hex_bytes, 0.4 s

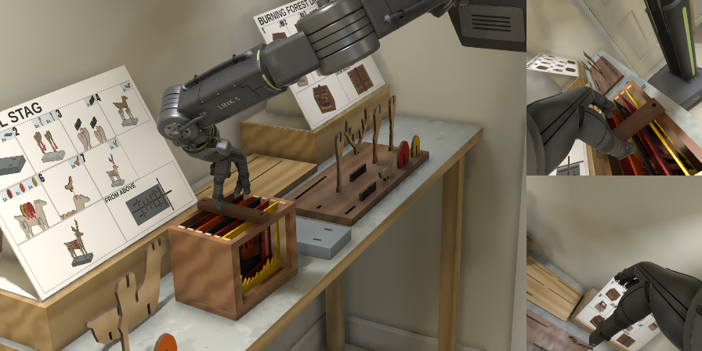R 109 244 1818, 0 100 0, -82 0 57, 81, tips 13 -10 103, 18 89 104, 3 89 105, -11 90 102, -24 88 86. L -85 582 1345, 1 100 0, -57 1 -82, 54, tips 13 -6 105, 17 -78 107, 5 -66 103, -8 -34 56, -18 -33 50. Base. Camera 763, -2 38 93, 100 5 0

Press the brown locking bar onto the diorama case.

8008008008008008000008008008008008008008008008008008008008008008008008008008008008000008038247F580D7E97F37FD7967FC800800800800800800800800800
